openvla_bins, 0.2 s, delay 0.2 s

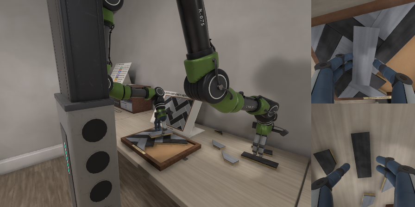R 500 223 701, -1 98 20, -74 13 -66, 59, tips 0 -39 146, 12 38 147, -12 37 147. L 31 176 916, -2 96 28, 40 27 -88, 43, tips 0 30 145, 12 -30 147, -12 -30 147. Base. Camera 1235, -1 -98 -21

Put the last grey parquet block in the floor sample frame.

128 128 128 128 128 128 120 128 128 128 128 128 128 128 128 128 135 133 109 137 153 135 57 128 128 128 128 128 128 128 128 128 128 128 128
